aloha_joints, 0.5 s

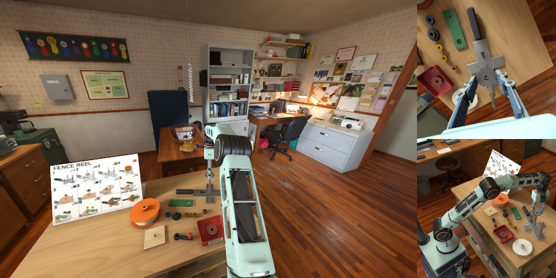R joints 23 49 11 56 -9 76 101, 642 -192 164, 0 0 -100, 91 -41 0, 52. Torso joints 330. Camera 5 98 683, 84 -37 -39, -40 -92 0
[0.394, 0.856, 0.192, 0.973, -0.153, 1.322, 1.769, 0.38, 0.330]

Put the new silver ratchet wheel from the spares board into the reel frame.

[0.394, 0.864, 0.189, 0.991, -0.152, 1.295, 1.769, 0.30, 0.331]
